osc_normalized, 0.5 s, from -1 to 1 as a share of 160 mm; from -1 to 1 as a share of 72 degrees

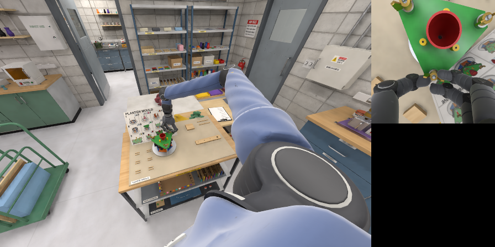R 789 -474 989, 0 0 -100, 94 35 0, 5, tips 0 -17 159, 15 18 161, -15 4 155. Base. Camera 122 -66 1747, 57 -50 -65, -66 -75 0

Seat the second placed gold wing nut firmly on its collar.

[-0.102, 0.043, 0.499, 0.000, 0.000, 0.000, 0.36, 0.000, -0.097, 0.011, 0.000, 0.074, -0.007, 0.000, 0.159, 0.030, 0.000, 0.000, 0.000]
